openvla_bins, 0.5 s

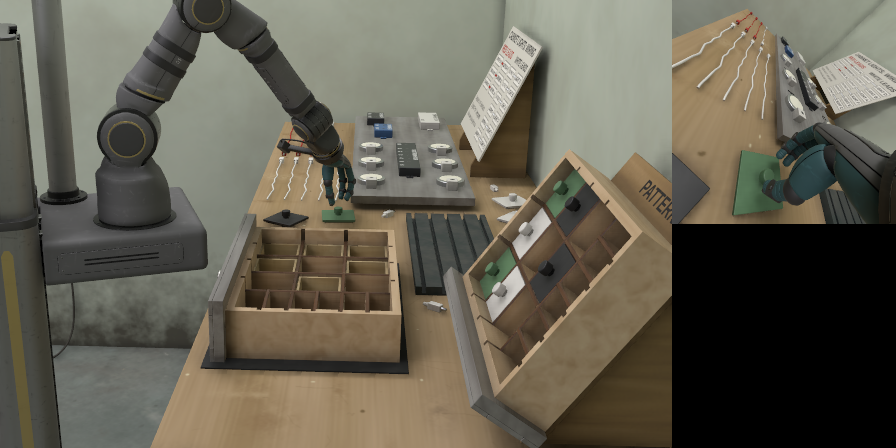R 3 -56 1876, 1 94 34, 54 -30 79, 30, tips 13 18 104, 18 61 105, 3 61 105. Base. Camera 593, 1 -95 -32

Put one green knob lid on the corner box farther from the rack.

128 134 128 128 128 130 94 128 128 128 128 128 128 128 128 128 128 128 128
